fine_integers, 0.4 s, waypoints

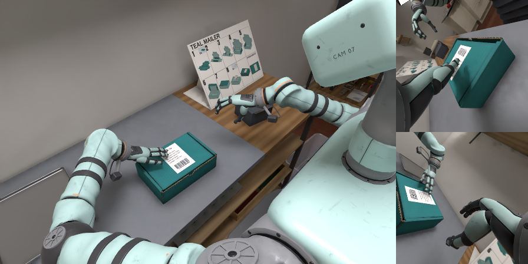R 429 -204 1025, 38 23 -90, 77 47 44, 60, tips 12 3 104, 18 75 105, 3 75 105. L 530 89 920, 17 -5 -98, 20 98 -1, 25, tips 47 -87 62, 23 -121 81, 4 -129 86. Base. Camera 23 332 1575, 52 -51 -68, -70 -71 0
42883,-20385,102525,14017,24920,5833,5957,1229,325,10406,1763,7540,10525,314,7545,10503,53014,8926,91957,3038,29538,-478,2499,4681,-8720,6231,2285,-12079,8085,370,-12879,8559,0,0,0

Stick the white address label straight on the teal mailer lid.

42895,-20348,102546,14029,24902,5819,5971,1235,327,10407,1762,7560,10524,316,7565,10505,54290,8974,91746,3068,29511,-448,2467,4645,-8710,6238,2286,-12075,8091,379,-12886,8552,68,1,0
